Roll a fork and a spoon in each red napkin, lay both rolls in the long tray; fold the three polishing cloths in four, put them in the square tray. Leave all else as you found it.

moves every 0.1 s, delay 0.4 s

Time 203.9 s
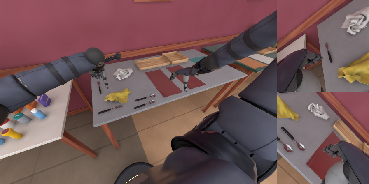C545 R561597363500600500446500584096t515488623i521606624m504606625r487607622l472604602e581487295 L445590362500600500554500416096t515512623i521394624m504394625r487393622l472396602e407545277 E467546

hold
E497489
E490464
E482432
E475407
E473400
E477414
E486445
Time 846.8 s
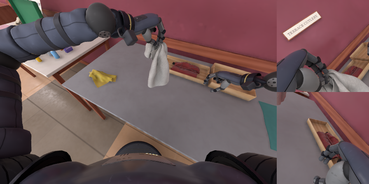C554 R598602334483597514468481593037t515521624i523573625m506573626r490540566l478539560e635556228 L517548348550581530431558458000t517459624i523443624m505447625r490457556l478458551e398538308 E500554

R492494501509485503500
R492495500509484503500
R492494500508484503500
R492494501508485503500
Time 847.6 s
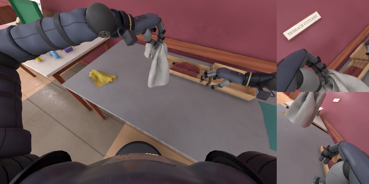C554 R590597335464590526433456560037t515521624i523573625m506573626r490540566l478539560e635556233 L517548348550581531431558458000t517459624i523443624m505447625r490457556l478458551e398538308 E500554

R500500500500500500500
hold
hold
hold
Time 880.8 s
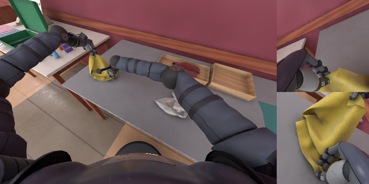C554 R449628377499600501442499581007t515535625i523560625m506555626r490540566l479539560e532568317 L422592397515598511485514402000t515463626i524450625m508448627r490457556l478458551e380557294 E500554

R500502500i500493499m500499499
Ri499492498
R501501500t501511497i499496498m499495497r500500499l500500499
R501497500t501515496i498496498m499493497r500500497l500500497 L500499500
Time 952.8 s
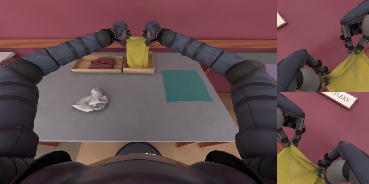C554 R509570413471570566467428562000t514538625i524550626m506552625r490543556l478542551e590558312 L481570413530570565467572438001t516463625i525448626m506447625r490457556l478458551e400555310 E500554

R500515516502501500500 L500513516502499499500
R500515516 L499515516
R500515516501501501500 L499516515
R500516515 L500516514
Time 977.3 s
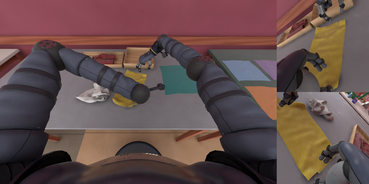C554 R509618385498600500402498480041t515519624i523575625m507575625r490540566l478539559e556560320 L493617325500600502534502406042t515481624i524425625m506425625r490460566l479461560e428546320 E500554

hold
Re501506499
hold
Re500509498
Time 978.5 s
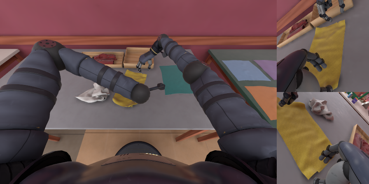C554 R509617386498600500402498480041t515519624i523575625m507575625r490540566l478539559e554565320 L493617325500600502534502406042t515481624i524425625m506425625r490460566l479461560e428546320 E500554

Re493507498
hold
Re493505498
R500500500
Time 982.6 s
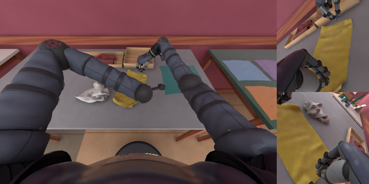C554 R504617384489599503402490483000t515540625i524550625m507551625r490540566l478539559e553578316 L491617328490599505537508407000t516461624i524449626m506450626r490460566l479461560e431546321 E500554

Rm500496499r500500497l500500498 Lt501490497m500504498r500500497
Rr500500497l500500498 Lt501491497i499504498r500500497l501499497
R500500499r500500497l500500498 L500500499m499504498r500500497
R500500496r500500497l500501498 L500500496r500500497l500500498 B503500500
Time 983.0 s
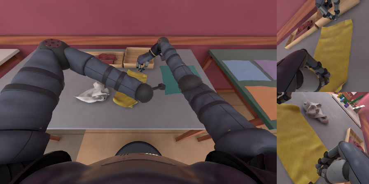C554 R504617384488599503402489483000t515543624i524550625m506550624r490540563l479540557e554579316 L491617328489599505537508407000t515460624i523451625m506450625r490460565l478461559e431545320 E500554

R500500493l500501498 L500499493r500500497l500500498 B507500500
R500501491r499501498l500501498 L500500491l500500498 B510500500
R501501490 L500501490r500499497l500499498 B511500500
R500501489r500501499l500501499 L501500489l500499498 B511500500
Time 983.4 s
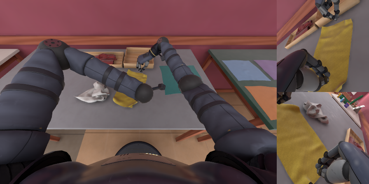C554 R503617384488599503402489483000t515542624i524550625m506550625r491540559l479540554e554579316 L490617328489599505537508407000t515458624i523450625m506451625r490460561l479460555e431545320 E500554

R500500490r500502499l500501499 L501499490e506499500 B510500500
R500499493 L500500493r499499499l500499499e504498500 B507500500
R500499497499500500500 L500500497l500499499
Rr500501499 Lr500498499
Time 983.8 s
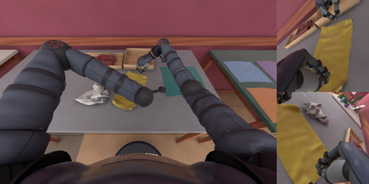C554 R503617379488599503402489483000t515542624i524550625m506550625r490541557l478541552e557585313 L490617323489599505537508407000t515458624i523450625m506451625r490460558l479460553e432546320 E500554

hold
R500500499
hold
hold
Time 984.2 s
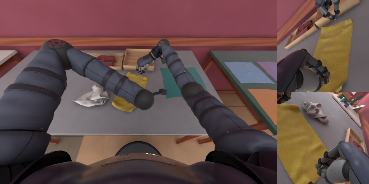C554 R503617377489599502402489483000t515542624i524550625m506550625r490542556l478542551e559587312 L491617321489599505537508407000t515458624i523450625m506451625r490459556l478458551e434545320 E500554

hold
R501501499500499498500 L501500497500497498500t501492497
R502502499499498496500t501503498i499501500m500502499r500500501l500499501 L502500495500494497500t501496498i500500499m500499499r499500501l500500501
R503503498499496495500t500490500i501512501m500514500r500498506l501498503 L503500494499492495500t500508500i501490501m501489501r500501504l500500503
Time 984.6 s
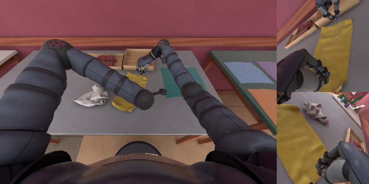C554 R503617377488599502402489483000t515542624i524550625m506550625r490543556l478542551e559588312 L491617321489599505537508407000t515458624i523450625m506451625r490457556l478458551e434546321 E500554

R503504498499496494500t500479501i501522501m501524501r500498505l501498507 L503500493499490494500t500517501i500482501m500485501r500502508l501503506e504499500
R503503499499497495500t500477501i501520500m500521501r500498508l501498507 L502500494500491495500t500518501i500483501m500482501r500501505l501502504e505494500
R502501499499498497500i499514499 L502500496500495497500i500489499l500501502e504493500
Rt500494500 L501500498499498499500r500500502l500500502
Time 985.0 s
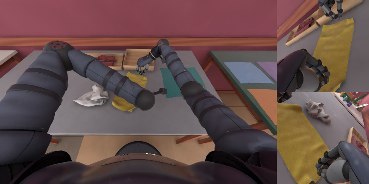C554 R504618377492600501402493481000t515542623i524551625m506552624r490543556l478541551e558587313 L491617319492600504542507410000t515458624i524449625m506449624r490457557l478458552e434547321 E500554

Ri499503500l500500501 Li500498500
Lr500500502
Lr500500502l500500502
hold
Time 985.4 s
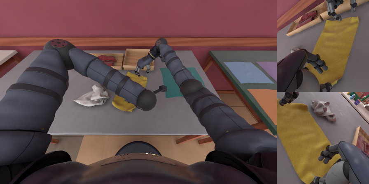C554 R506619376498600500403498477040t515519624i524573625m506575625r490540565l479539559e557584314 L493617317499600503552503415030t515476624i524431625m506430626r490459563l478460556e436546321 E500554

Lr500501501
R501501500t500503500i500497500m500497500 L500501500l501500500
R501502500t500505500i500498500m500498500 L500503500
R500504500t500502500i500497500m500498500 L500505500
R501507500t500504499m500498499 L500508500
R501508500t500499500m500499500 L500510500
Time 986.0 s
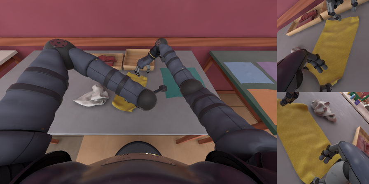C554 R506619376498600500403498477041t515519625i524575625m506575625r490540566l479539559e557584314 L493617317498600502552503415032t515477624i524430626m506429626r490460566l478461560e436545321 E500554

R501508500 L500510499
R501508500 L500510499
R501506500 L500507500
R501504500 L500504500
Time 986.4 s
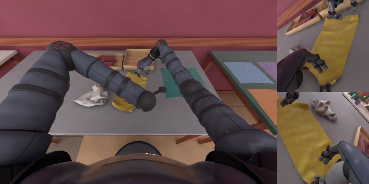C554 R506621376498600500403498477033t515523624i524572625m506572625r490540566l479539559e557585314 L493620317498600502552503415032t515477624i524430626m506429626r490460566l479461559e436547321 E500554

L500502500
L500501500
hold
hold
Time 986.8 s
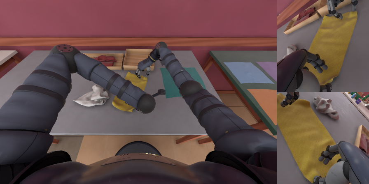C554 R506624376498600500403498477035t515522624i524572625m506572625r490540566l479539559e557586313 L493624317498600502552503415032t515477624i524430626m506429626r490460566l479461559e437550321 E500554

R500502500 L500502500
R500504500 L500504500
R499506500 L500506500
R500507500 L500507500
R500506499 L500506500
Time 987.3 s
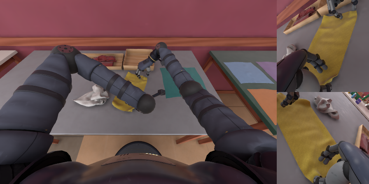C554 R507625376498600500403498477035t515521624i524572625m506572625r490540566l479539559e557586313 L493624317498600502552503415032t515477624i524430626m506429626r490460566l479461559e437550321 E500554

R500503500 L500504499
R500502500
hold
hold
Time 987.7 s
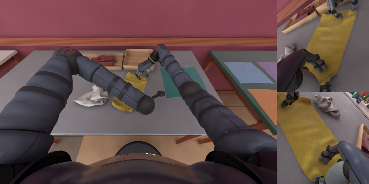C554 R507628376499600499403498477035t515521624i524572625m506572625r490540566l479539559e556586313 L493627317498600502552503415032t515477624i524430626m506429626r490460566l479461559e437552321 E500554

R499502500t500504500i500496500m500496500 L499500501t500496500i500505500m500505500
R498502499t500505500m500495500 L499500502t500495500i500506500
R497502499t500505500i500495500m500495500 L499500502t500495500i500506500m500506500
R497502499t500505500i500495500m500495500 L499500502t500496500i500507500m500506500
R497502499t500505500i500495500m500495500 L499501502t500496500i500507500m500506500
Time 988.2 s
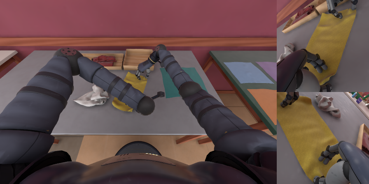C554 R506628376499600500403499477035t515521624i524572625m506572625r490540566l479539559e556587313 L492628317498600502552503415032t515477624i524430626m506430625r490460566l479461559e437552321 E500554

R497502499t500505500i500495500m500495500 L499501502t500496500i500507500m500506500
R497502499t500505500i500495500m500495500 L499501501t500496500i500508499m500506499
R497502499t500505500i500495500m500495500 L499501501t500496500i499508499m500506499
Rt500505500i500495500m500495500 Lt500496500i499508499m500506500
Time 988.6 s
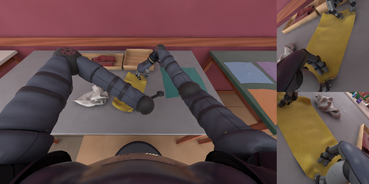C554 R505628376499600500403499477023t515527625i524566625m506565625r490540566l479539559e556587313 L492628318498600502552503415018t515471624i524438626m506437626r490460566l479461559e437552321 E500554

Rt500505500i500494500m500495500 Lt500495500i499507499
Rt500505500i500494500m500494500 Lt499495500i500507499m500505500
Rt500506500i500493500m500494500 Lt499495500i500505499m500506500
Rt500506499i500493499m500494499 Lt500494500
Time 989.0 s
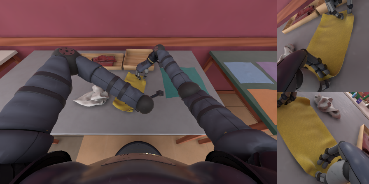C554 R504628376498600500403498477012t515533625i524560626m506559626r490540566l479539559e555587313 L492628319498600502552503415006t516466624i524445626m506444625r490460566l479461559e436552321 E500554

Rt499507499i499492498m500493499 L500501500m500502499
Rt499508499m500493499 Lt500490497i498505498m499505497r500500499
Rt500506498i499496499m499497498 Lt501486495i497507497m499507496r500500497l500500497
R501503501t500512496i498494498m499494497r500501499l500501498 Lt501485495m499509496
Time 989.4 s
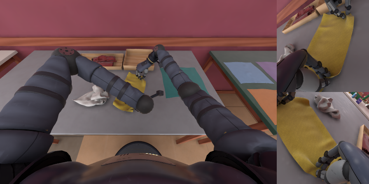C554 R504628376498600500403498477001t516538625i524553626m507554626r490540566l479539559e555587313 L492628319498600502552503415000t515464626i525451625m507448627r490460566l479461559e436552321 E500554

Rt500515495i497492497m499492496r500500497l501500497 Lr500500497
Rl501500497 Lr500500497l501499498
R500500501500500500500r500500497l501500497 L499499500r500500497l501499498
R498497501500501501500r500500497 L498495501500500501500r500500497l500499498
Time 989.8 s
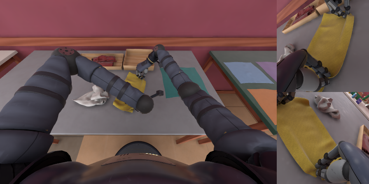C554 R504628376498600500403498477000t516538626i525550626m507552626r490540566l479539559e555587313 L492628319498600502552503415000t515463625i524451625m506448626r490460564l479461558e436552321 E500554

R496492501501501502500l500500498e500501500 L497491502r500500497l500500498e500490500
R495488501501502503500r500500497l500500498e502500500 L495487501501500502500l500500498
R494486501501502504500l500500498 L494486501501500502500r500499498l500499498
R495485501501502503500r499501497l500501498 L495486502501499502500l500499498
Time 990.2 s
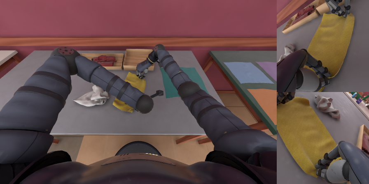C554 R504627376498600500403498477000t515539625i524550626m508551626r491540562l479539555e555587313 L491627319498600502552503415000t515463625i524451625m507449626r490460561l479460555e435552321 E500554

R495486501501502503500 L495486501500500502500r500499499
R495486502500502504500l500501499 L494486501500500503500r499499499
R495488501500502503500r500501499l500501499 L495488501
R496492500501502502500 L497492501501500501500r500499499
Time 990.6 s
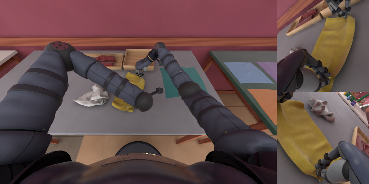C554 R501622377493600501402494479000t515539625i524549625m508551626r491540559l479539553e556587313 L489622320496600503552505415000t515463625i524451625m507449626r490460558l479459552e434547321 E500554

R498496500r500502499l500501499 L498496501r500498499
hold
hold
R500500500
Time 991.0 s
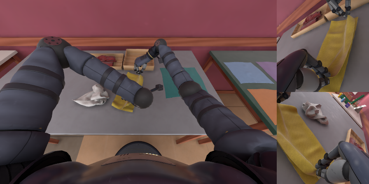C554 R499616377489599503402490482000t515539625i524549625m508551626r490541557l478541551e556586313 L487616320493600504552507415000t514463625i524451625m507449626r490459557l478459551e433544320 E500554

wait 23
R496497502500500501500 L496497501500500501500
R492494503 L491494502500501502500
R488491504500501501500 L487491504500501502500
R486489506500502502500 L484490505500501503500e487480496
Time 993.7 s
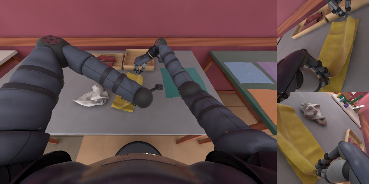C554 R499616377489599503402489483000t515539625i524549625m508551626r490543556l478542551e556587313 L486615320492600504552508415000t514463625i524451625m507449626r490457556l478459551e433543320 E500554

R486488507501502502500 L484489505500502503500e492470493
R486488506501502502500 L484489504500502503500e492470492
R486489506501502502500 L484489504500501503500e492473491
R485489506501502503500e493488504 L484490505500501503500e489480491
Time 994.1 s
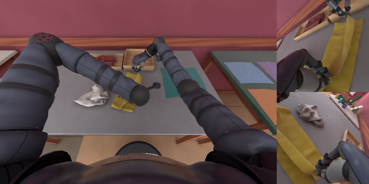C554 R495613379487599503402487484000t515539625i524549625m508551626r490543556l478542551e554585314 L482613322489599504551509415000t514463625i524451625m507449626r490457556l478459551e429541320 E500554

R486489506e494485505 L484490505500501503500
R486489506500502502500e494484505 L484489505500502503500
R485491506500502503500e493485504 L483490505500502503500
R484492506501501503500e492485503 L483492505500501503500
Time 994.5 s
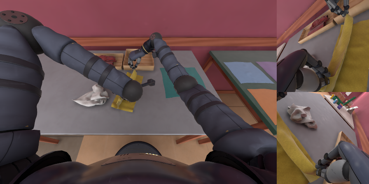C554 R488608382484599505402484487000t515539625i524549625m508551626r490543556l478542551e549580316 L474608324485599505548512413000t514463625i524451625m507449626r490457556l478459551e425528316 E500554

R483494505501501502500e490485503 L482494504500500503500
R482496505501502502500e487487503 L481496505501500503500
R482498505501502503500e485487502 L481498505501500503500
R482499505500501503500e481483499 L481499505501500503500
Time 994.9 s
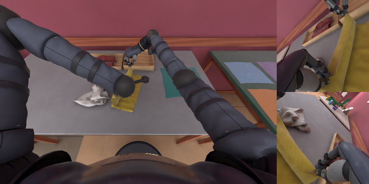C554 R482603385480598505403481489000t515539625i524549625m508551626r490543556l478542551e546573318 L467603326481598505546514412000t514463625i524451625m506449626r490457556l478459551e418523313 E500554

R483499505500501502500e476479498 L482499504
R483498505501501502500e468473495 L482499504500500502500
R488499502501501502500e473478495 L486499503500500502500
R494501499e488491497 L491499502501500502500
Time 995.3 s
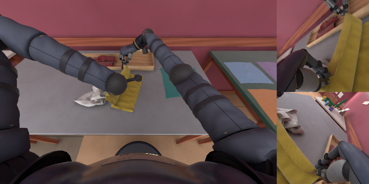C554 R473602387477597506403477491000t515539625i524549625m508551626r490543556l478542551e540567318 L458602328476597506545516412000t514463625i524451625m506449626r490457556l478459551e412521310 E500554

L496499502
hold
L500500500
hold
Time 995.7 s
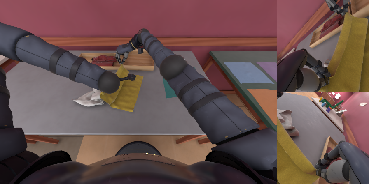C554 R467602388474596507404474492000t515539625i524549625m508551626r490543556l478542551e529556317 L452601330474596507544518412000t514463625i524451625m506449626r490457556l478459551e406521307 E500554

hold
hold
hold
hold
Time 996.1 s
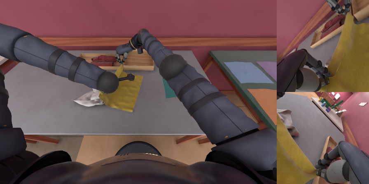C554 R467602388474596507404474492000t515539625i524549625m508551626r490543556l478542551e528556317 L450601330473596507544519412000t514463625i524451625m506449626r490457556l478459551e405520306 E500554

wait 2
R505500500500500499500e513512504 L506500498500500499500
R511500498500499498500e529523505 L512501497499500498500
R517502495500499497500e533523506 L517502496499500497500
R520503494499498497500e530514503 L520502495499500497500
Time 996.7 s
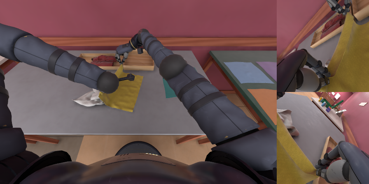C554 R467602388474596507404474492000t515539625i524549625m508551626r490543556l478542551e528556317 L450601330473596507544519412000t514463625i524451625m506449626r490457556l478459551e405520306 E500554

R520504494499498497500e525509502 L520503494499500497500
R519504494499498497500e522507501 L519505494499500497500
R518507495499498498500e519505501 L519507495500500497500
R518510495499498498500 L518510495500499497500
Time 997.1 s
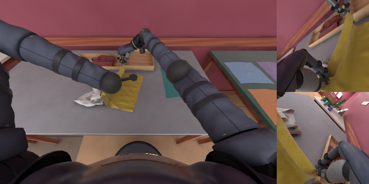C554 R472602387477597507403478491000t515539625i524549625m508551626r490543556l478542551e538564318 L455602329476597506545517412000t514463625i524451625m506449626r490457556l478459551e408521308 E500554

R517512496500498498500 L518511496499499498500
R516512496500498498500 L517512496499499498500
R516512496499498498500 L516513496500499498500
R516513496499498498500 L516514495500499498500
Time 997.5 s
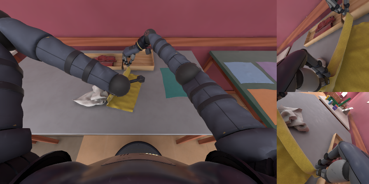C554 R480604385481598505402482489000t515539625i524549625m508551626r490543556l478542551e548567319 L464604327480598505545514412000t514463625i524451625m506449626r490457556l478459551e415523312 E500554

R516513496500498498500 L516513495500499497500
R515512496500498498500 L515512495
R511509496500498498500t501514495 L512510496499500498500
R508506498 L508506498
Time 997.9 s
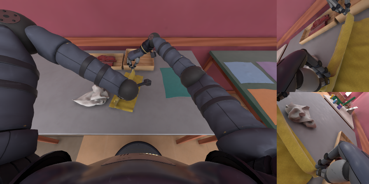C554 R488610383484599504402485486000t515539625i524549625m508551626r490543556l478542551e554571319 L472610325483598504547512413000t514463625i524451625m506449626r490457556l478459551e423528316 E500554

R504503499 L503503499
hold
hold
Rm498494497 L500500500
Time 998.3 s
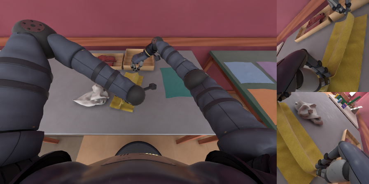C554 R494615381487599504402488483000t515539625i524549625m508551626r490543556l478542551e559574318 L478615323486599504549510413000t514463625i524451625m506449626r490457556l478459551e429533318 E500554

R501502500 L502502499501499500500e505499501
R503505499 L504505499e510501501
R505508499500499501500 L506508499500499501500
R506509499 L507509498500499502500
R505509499501499501500 L507509498
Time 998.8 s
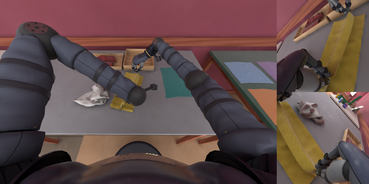C554 R495616381487599504402488483000t515539625i524549625m507551626r490543556l478542551e560574317 L479616323487599503549509413000t514463625i524451625m506449626r490457556l478459551e430534319 E500554

R505510499501499501500 L507510498501499501500
R506510499500499501500 L507510498
R506509499500499502500 L507509498500499501500
R504507499 L505507499500499501500
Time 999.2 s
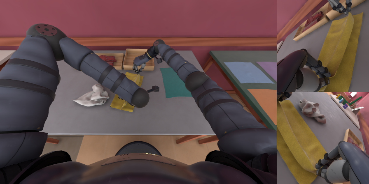C554 R497619381486599503403487482000t515539625i524549625m506551626r490543556l478542551e561576317 L482619322485599504550511414000t514463625i524451625m506449626r490457556l478459551e435536319 E500554

R502505499 L504505499
hold
L500500500
R500500500
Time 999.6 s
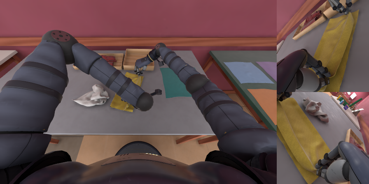C554 R500623380484599504403485480000t515539625i524549625m506551626r490543556l478542551e562579316 L485623321484599504551512415000t514463625i524451625m506449626r490457556l478459551e440540320 E500554

hold
L500500500500499500500
L500500500500497500500
R500500500500499499500 L500500499501494499500
L501500499501492498500
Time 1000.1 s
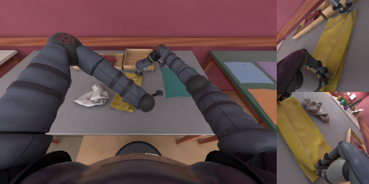C554 R500625380484599504403485480000t515539625i524549625m506551626r490543556l478542551e563579315 L486625321483598504551513415000t514463625i524451625m506449626r490457556l478459551e442541321 E500554

R499500500500500498500 L501500499501490498500
L501500499501489498500
R500499500500500498500 L501500499501490498500
R500500500499500498500 L501500500501490498500
